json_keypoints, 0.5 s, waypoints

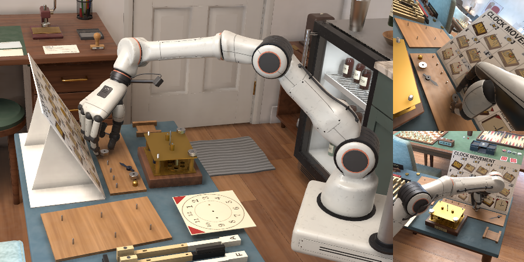R 767 145 35, 1 3 -100, 34 94 3, 18, tips 21 39 177, 21 95 178, 9 61 106, -14 57 94, -30 55 84. Base. Camera 71 1614 913, 25 -86 -45, -95 -31 7
{"arm": {"points": [765.7, 141.6, 155.2, 760.2, 127.2, 34.7, 773.3, 162.8, 35.8], "thumb": [20.8, 38.8, 176.5], "index": [21.2, 94.9, 178.3], "middle": [9.1, 61.2, 105.5], "ring": [-13.9, 57.1, 93.6], "little": [-30.0, 55.3, 84.5]}, "base": [0.0, 0.0, 0.000]}

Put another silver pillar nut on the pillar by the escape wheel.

{"arm": {"points": [765.4, 141.1, 149.0, 761.3, 129.9, 28.6, 772.0, 159.0, 29.5], "thumb": [20.9, 43.0, 176.4], "index": [21.2, 88.9, 178.3], "middle": [9.0, 61.8, 105.0], "ring": [-14.0, 57.2, 92.9], "little": [-29.8, 55.4, 84.2]}, "base": [0.2, 0.0, 0.000]}
